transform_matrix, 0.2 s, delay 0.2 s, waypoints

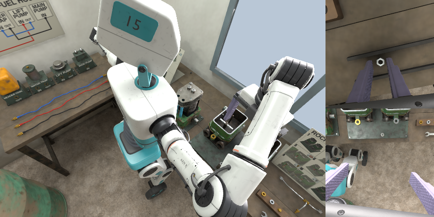R 247 -365 536, 0 0 -100, 0 -100 0, 128. L 223 434 37, 0 0 -100, 9 -100 0, 28. Base. Camera -118 -462 1036, 29 51 -81, 87 -49 1
right matrix: 1.000 0.000 0.000 0.247 0.000 -1.000 0.000 -0.365 0.000 0.000 -1.000 0.536; gripper: 0.128
left matrix: 0.996 0.089 -0.003 0.223 0.089 -0.996 0.004 0.434 -0.003 -0.004 -1.000 0.037; gripper: 0.028
base: 0.000 0.000 0.000

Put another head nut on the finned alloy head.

right matrix: 1.000 0.000 0.000 0.246 0.000 -1.000 0.000 -0.365 0.000 0.000 -1.000 0.536
left matrix: 0.996 0.084 0.004 0.221 0.084 -0.996 0.002 0.433 0.004 -0.001 -1.000 0.014
